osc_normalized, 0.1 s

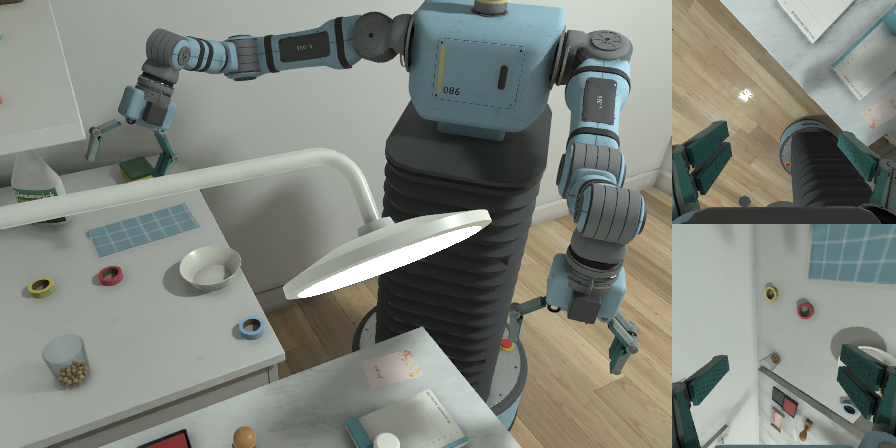R 444 -566 976, 55 -20 -81, -65 51 -57, 120. L 552 212 902, 0 0 -100, 0 -100 0, 120. Camera 1160 95 1507, -76 -27 -59, -33 94 0

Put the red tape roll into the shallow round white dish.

[0.029, -0.095, -0.082, -0.141, 0.077, 0.124, -1.00, 0.000, 0.000, 0.000, 0.000, 0.000, 0.000, -1.00]
